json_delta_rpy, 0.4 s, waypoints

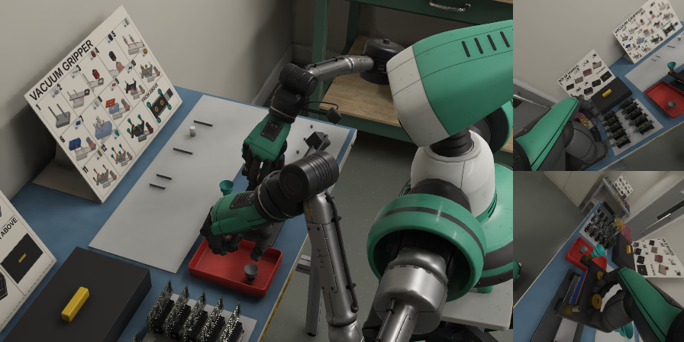R 437 -18 109, 16 -4 -99, 16 99 -1, 28, tips 16 26 124, 24 69 125, 6 69 125, -10 40 64, -22 40 57. L 321 399 350, 0 0 -100, -100 0 0, 34, tips 15 -23 124, 24 -71 125, 7 -71 125, -10 -40 66, -21 -39 60. Base. Camera 28 1088 1169, 27 -70 -66, -93 -36 0

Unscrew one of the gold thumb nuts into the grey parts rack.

{"right": {"position": {"x": 0.0, "y": 1.2, "z": 0.4}, "rotation": {"roll": 0.2, "pitch": -0.2, "yaw": -15.4}, "grip": 0.20, "thumb": {"thumb_x": -1.0, "thumb_y": 3.9, "thumb_z": 0.0}, "index": {"index_x": -1.0, "index_y": -5.0, "index_z": 0.0}, "middle": {"middle_x": 1.0, "middle_y": -5.0, "middle_z": 0.0}, "ring": {"ring_x": 0.0, "ring_y": 0.0, "ring_z": 2.3}, "little": {"little_x": 0.0, "little_y": -0.5, "little_z": 1.4}}, "left": {"position": {"x": 0.6, "y": 0.6, "z": -0.2}, "thumb": {"thumb_x": 0.1, "thumb_y": 0.2, "thumb_z": 0.0}, "index": {"index_x": 0.2, "index_y": 0.1, "index_z": 0.5}, "middle": {"middle_x": 0.1, "middle_y": 0.1, "middle_z": 0.3}, "ring": {"ring_x": -0.8, "ring_y": -0.1, "ring_z": 0.3}, "little": {"little_x": 0.4, "little_y": 0.0, "little_z": 0.1}}, "base": {"forward": 0.0, "left": 0.1, "turn_left": 0.0}}
